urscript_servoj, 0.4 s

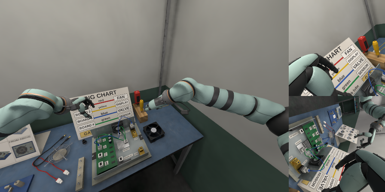R joints 81 54 -63 107 -102 54 116, 494 -21 307, 54 17 -83, -30 96 0, 33, tips 13 8 104, 12 71 106, 6 37 62. L joints 32 77 -10 132 86 -89 96, 454 269 324, 20 -29 -94, -97 -18 -15, 34, tips 12 -8 104, 13 -71 105, 5 -36 63. Torso joints 297. Base. Camera 123 4 644, 82 3 -57, 3 -100 0
servoj([1.4156, 0.9460, -1.0948, 1.8692, -1.7731, 0.9480, 2.0195]) # right
rq_move(149) # right
set_thumb([0.013, 0.008, 0.104]) # right
set_index([0.012, 0.071, 0.106]) # right
set_middle([0.006, 0.037, 0.062]) # right
servoj([0.5638, 1.3484, -0.1665, 2.3012, 1.4951, -1.5466, 1.6821]) # left
rq_move(149) # left
set_thumb([0.012, -0.008, 0.104]) # left
set_index([0.013, -0.071, 0.105]) # left
set_middle([0.005, -0.036, 0.063]) # left
set_torso([0.297])
set_base([0.000, 0.000, 0.0000])

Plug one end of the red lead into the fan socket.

servoj([1.4150, 0.9462, -1.0946, 1.8701, -1.7739, 0.9480, 2.0203]) # right
rq_move(147) # right
set_thumb([0.012, 0.008, 0.104]) # right
set_middle([0.006, 0.036, 0.061]) # right
servoj([0.3802, 0.9425, 0.2157, 2.0899, 1.5440, -1.8202, 0.9138]) # left
rq_move(148) # left
set_thumb([0.012, -0.007, 0.104]) # left
set_base([0.000, 0.000, 0.0002])
